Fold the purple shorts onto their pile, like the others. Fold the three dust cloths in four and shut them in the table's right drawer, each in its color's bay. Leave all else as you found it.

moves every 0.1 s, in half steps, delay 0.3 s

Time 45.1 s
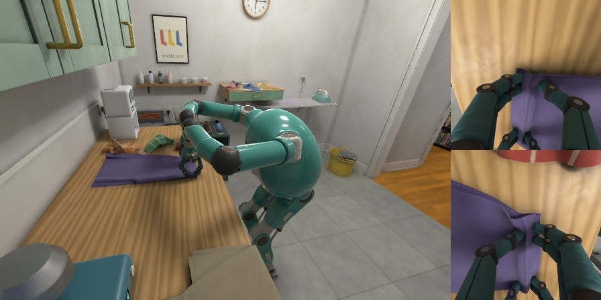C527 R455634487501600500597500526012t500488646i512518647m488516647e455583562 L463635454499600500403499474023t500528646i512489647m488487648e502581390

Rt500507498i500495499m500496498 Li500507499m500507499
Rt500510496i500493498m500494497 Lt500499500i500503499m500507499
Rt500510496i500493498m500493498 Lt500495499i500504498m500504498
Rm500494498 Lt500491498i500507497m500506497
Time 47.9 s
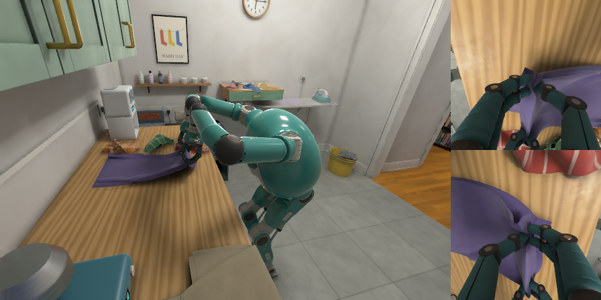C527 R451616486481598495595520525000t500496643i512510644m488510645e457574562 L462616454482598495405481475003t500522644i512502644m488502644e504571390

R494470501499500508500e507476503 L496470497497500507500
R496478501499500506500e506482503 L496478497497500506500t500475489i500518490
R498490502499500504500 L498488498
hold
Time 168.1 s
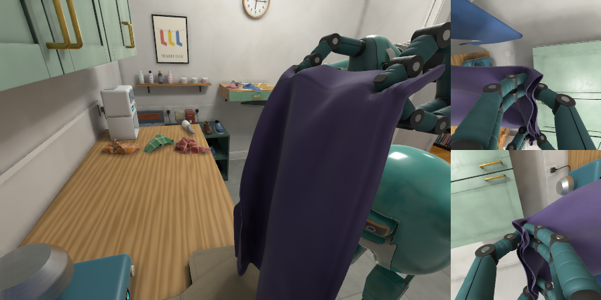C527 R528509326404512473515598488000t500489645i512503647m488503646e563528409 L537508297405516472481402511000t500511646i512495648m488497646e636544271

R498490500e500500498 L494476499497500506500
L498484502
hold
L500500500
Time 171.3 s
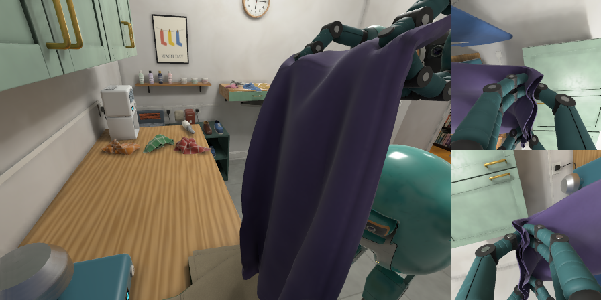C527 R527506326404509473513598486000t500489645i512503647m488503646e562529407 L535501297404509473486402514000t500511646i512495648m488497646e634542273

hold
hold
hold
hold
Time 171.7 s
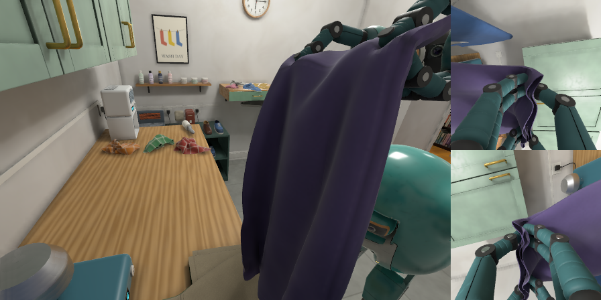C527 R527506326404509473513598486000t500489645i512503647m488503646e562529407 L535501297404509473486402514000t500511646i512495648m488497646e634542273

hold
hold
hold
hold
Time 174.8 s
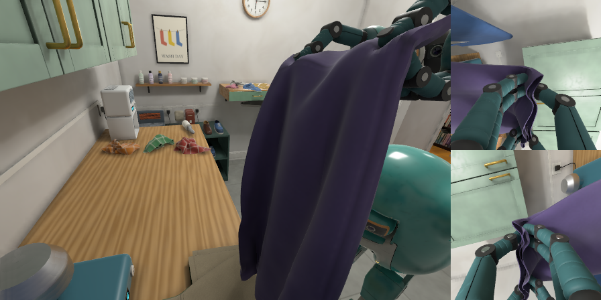C527 R527506326404509473513598486000t500489645i512504647m488503646e562529408 L534501297404509473487402514000t500511646i512495648m488497646e634542273

B504481494
L499498504498500502500 B504479493
B505476492
L500500500500500500500 B505473491
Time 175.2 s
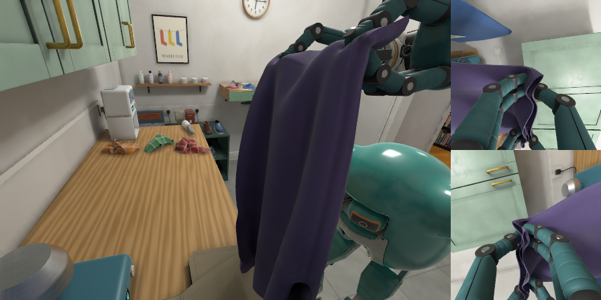C527 R522506333404509474513598486000t500489645i512504647m488503646e559529413 L529501303404509474487402514000t500511646i512495648m488497646e629542278

B506471491
B506469490
B506467489
B507465489
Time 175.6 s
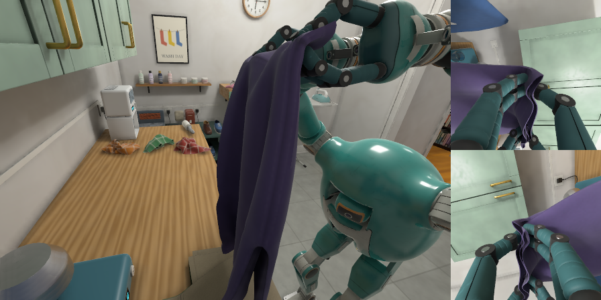C527 R513506345403509477512598486000t500489645i512504647m488503646e552529423 L520501315403509476487402515000t500511646i512495648m488497646e620542287

B507464488
B507463488
B507462488
B508462488
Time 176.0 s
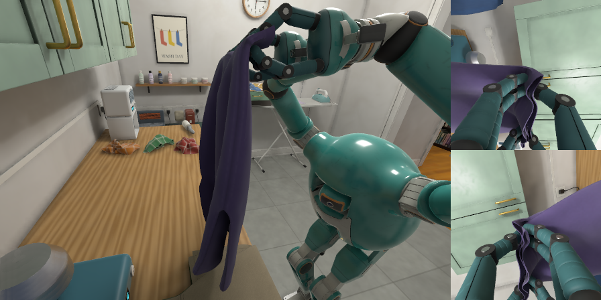C527 R503506362402509480512598485000t500489645i512503647m488503646e544529438 L508501332403509479488402515000t500511646i512495648m488497646e607542300

B508462488
B507462488
B507462488
B507463488
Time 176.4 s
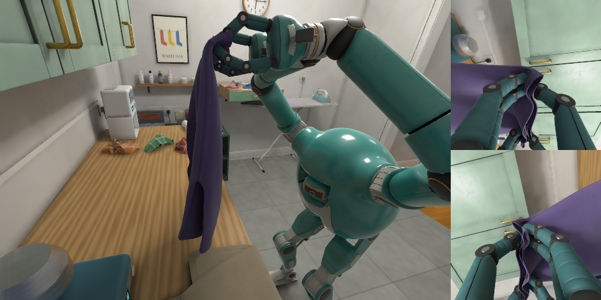C527 R491506381402509484511598485000t500489645i512503647m488503646e536529456 L495501351402509483488402516000t500511646i512495648m488497646e593542315

B507464488
B507466489
B507468490
B506470490
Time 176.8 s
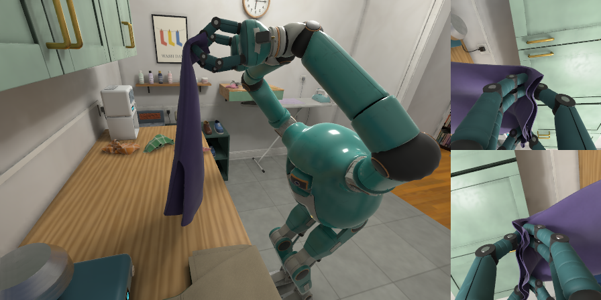C527 R480506401401509487511598484000t500489645i512503647m488503646e528529474 L484501371401509487489402516000t500511646i512495648m488497646e580542331

B505472491
B505475492
B505477492
B504480493
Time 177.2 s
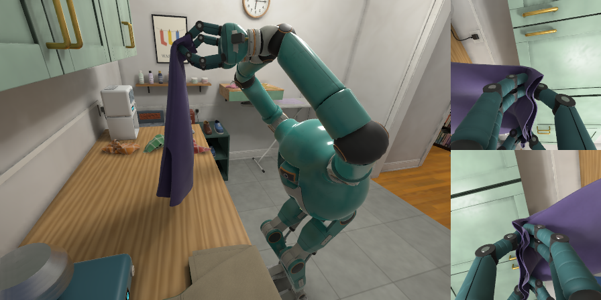C527 R471506418401509491510598484000t500489645i512503647m488503646e521529490 L474501387401509490489402517000t500511646i512495648m488497646e569542345

L500500498 B503483495
B502486496
B502490497
B502493498
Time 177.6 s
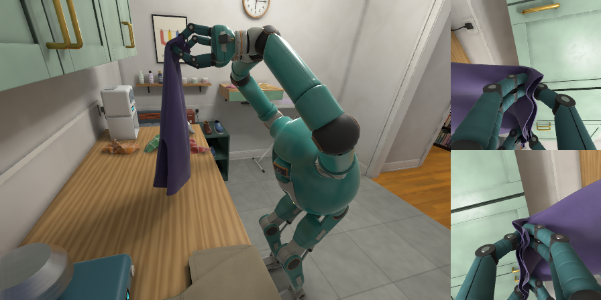C527 R466506430401509493510598484000t500489645i512503647m488503646e517529501 L467501399401509492490402517000t500511646i512495648m488497646e561542355

hold
hold
hold
hold
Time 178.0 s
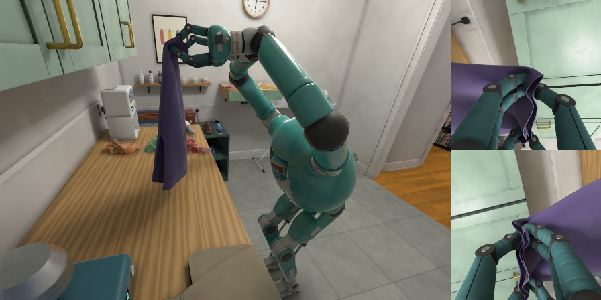C527 R463506434401509494510598484000t500489645i512503647m488503646e515529507 L465501404401509493490402517000t500511646i512495648m488497646e558542360

hold
hold
hold
hold
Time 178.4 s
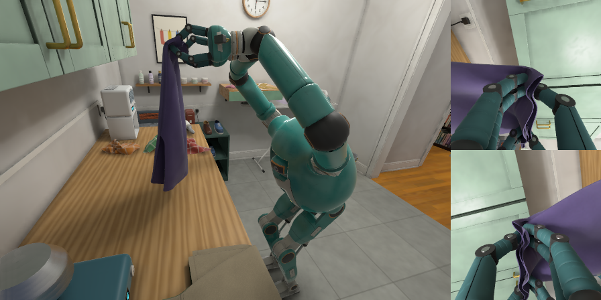C527 R464506434401509494510598484000t500489645i512503647m488503646e515529506 L466501404401509493490402517000t500511646i512495648m488497646e558542360

hold
hold
hold
hold
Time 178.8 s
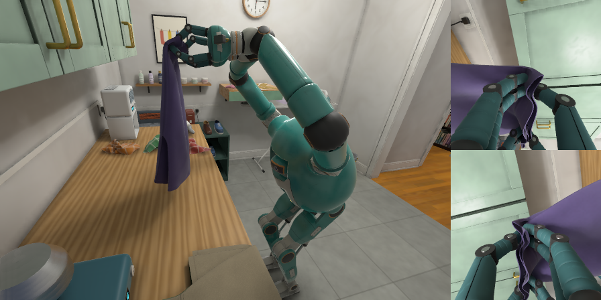C527 R464506434401509494510598484000t500489645i512503647m488503646e515529507 L465501404401509493490402517000t500511646i512495648m488497646e558542360

hold
hold
hold
hold
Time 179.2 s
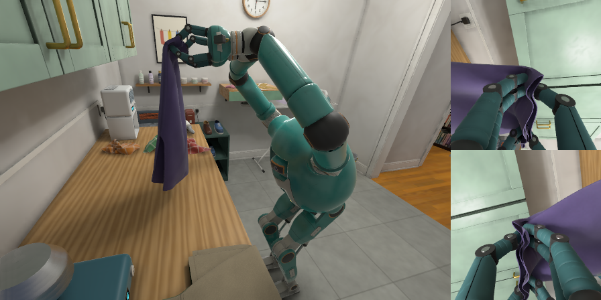C527 R464506434401509494510598484000t500489645i512503647m488503646e515529507 L465501404401509493490402517000t500511646i512495648m488497646e558542360

hold
hold
hold
hold
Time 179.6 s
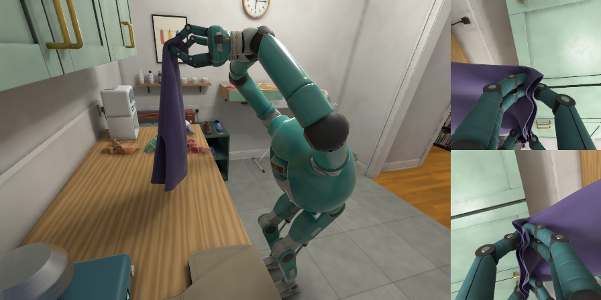C527 R464506434401509494510598484000t500489645i512503647m488503646e515529507 L465501404401509493490402517000t500511646i512495648m488497646e558542360

hold
hold
hold
hold
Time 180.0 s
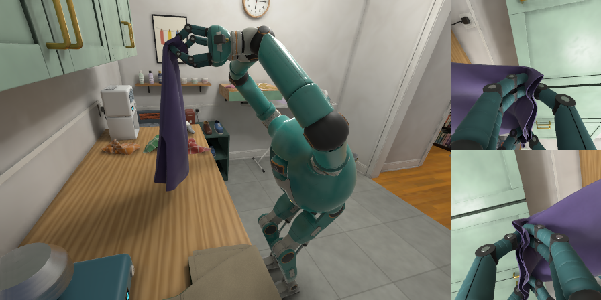C527 R464506434401509494510598484000t500489645i512503647m488503646e515529507 L465501404401509493490402517000t500511646i512495648m488497646e558542360

hold
hold
hold
hold
hold
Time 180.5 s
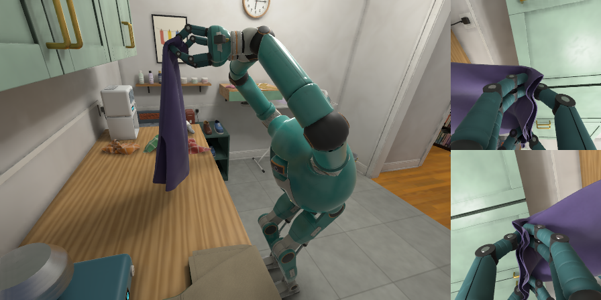C527 R464506434401509494510598484000t500489645i512503647m488503646e515529507 L465501404401509493490402517000t500511646i512495648m488497646e558542360

hold
hold
hold
hold
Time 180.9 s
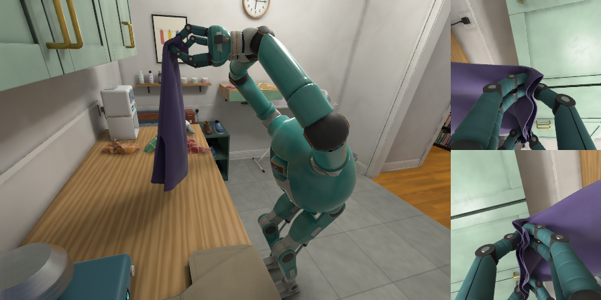C527 R464506434401509494510598484000t500489645i512503647m488503646e515529507 L465501404401509493490402517000t500511646i512495648m488497646e558542360

hold
hold
hold
hold
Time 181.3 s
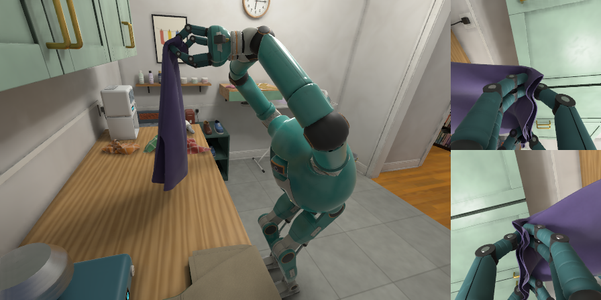C527 R464506434401509494510598484000t500489645i512503647m488503646e515529507 L465501404401509493490402517000t500511646i512495648m488497646e558542360

hold
hold
hold
hold
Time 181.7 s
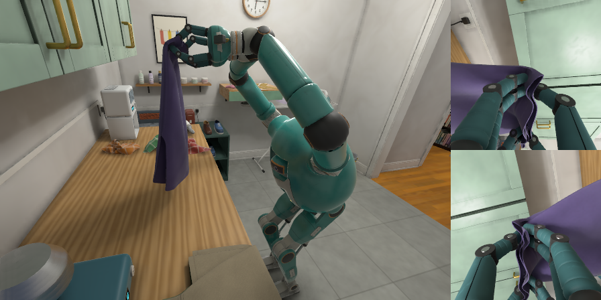C527 R464506434401509494510598484000t500489645i512503647m488503646e515529507 L465501404401509493490402517000t500511646i512495648m488497646e558542360

hold
hold
hold
hold
hold
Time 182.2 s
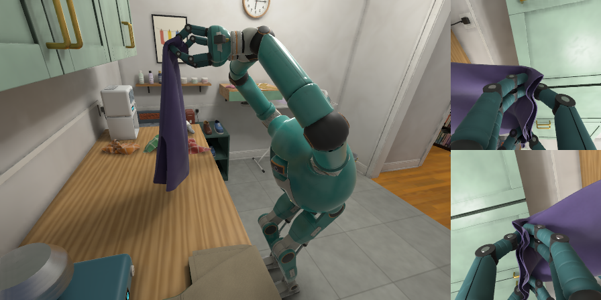C527 R464506434401509494510598484000t500489645i512503647m488503646e515529507 L465501404401509493490402517000t500511646i512495648m488497646e558542360

hold
hold
hold
hold
